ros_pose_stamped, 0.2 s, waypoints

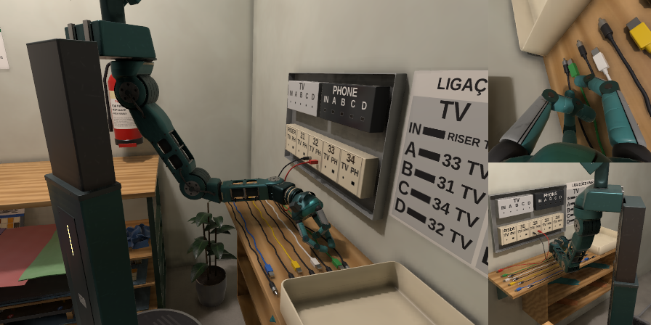R 264 -582 42, -19 -75 -63, 15 61 -78, 27, tips 0 30 106, 15 9 152, -16 9 152. Base. Camera -421 -826 493, 75 60 -30, 63 -78 1
pose: {position: {x: 0.2644, y: -0.5822, z: 0.0420}, orientation: {x: -0.110, y: -0.896, z: 0.426, w: 0.051}}
gripper: {position: 0.0270}
thumb: {thumb_x: 0.0000, thumb_y: 0.0295, thumb_z: 0.1065}
index: {index_x: 0.0154, index_y: 0.0089, index_z: 0.1523}
middle: {middle_x: -0.0156, middle_y: 0.0090, middle_z: 0.1520}
base: {forward: 0.0000, left: 0.0000, turn_left: 0.000}

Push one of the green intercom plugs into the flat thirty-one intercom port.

pose: {position: {x: 0.2678, y: -0.5832, z: 0.0420}, orientation: {x: -0.113, y: -0.898, z: 0.421, w: 0.052}}
gripper: {position: 0.0280}
thumb: {thumb_x: 0.0000, thumb_y: 0.0294, thumb_z: 0.1060}
index: {index_x: 0.0159, index_y: 0.0094, index_z: 0.1524}
middle: {middle_x: -0.0158, middle_y: 0.0094, middle_z: 0.1516}
base: {forward: 0.0003, left: 0.0000, turn_left: 0.000}
